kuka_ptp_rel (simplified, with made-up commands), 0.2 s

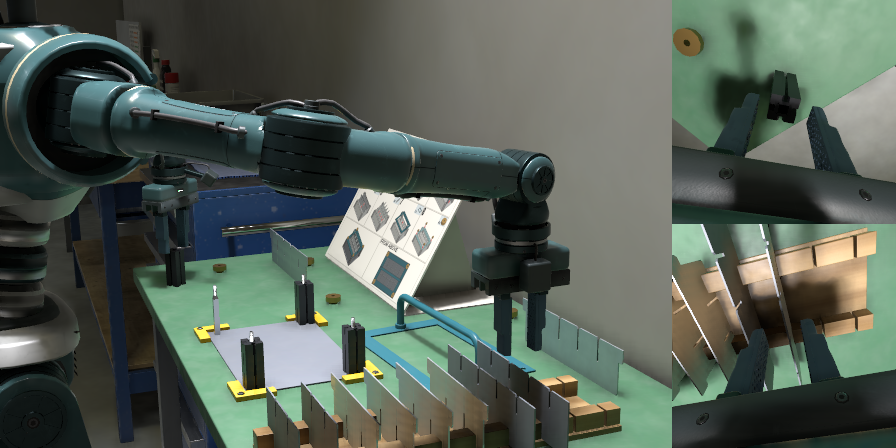R joints 79 64 -91 71 -91 78 -74, 494 -486 112, 0 0 -100, 99 -16 0, 32. L joints 64 81 -86 121 -105 74 -16, 336 352 82, -1 0 -100, -85 -52 0, 46. Torso joints 484. Base. Camera -230 -1357 529, 46 86 -23, 88 -48 -3

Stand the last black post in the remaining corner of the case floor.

L: PTP_REL {A1 -1.81, A2 -0.83, A3 -0.98, A4 -1.18, A5 -2.25, A6 -2.45, A7 0.41}
L: GRIP(39.7)
